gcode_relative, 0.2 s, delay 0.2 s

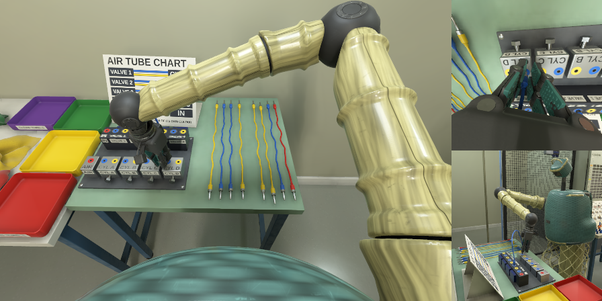R 549 217 918, 17 -5 -98, 35 94 1, 12. Camera 128 1 1449, 65 1 -76, 2 -100 0

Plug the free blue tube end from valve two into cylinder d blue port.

G91 G1 X-0.1 Y0.0 Z-4.0 A0.0 B0.4 C0.0 S0.0
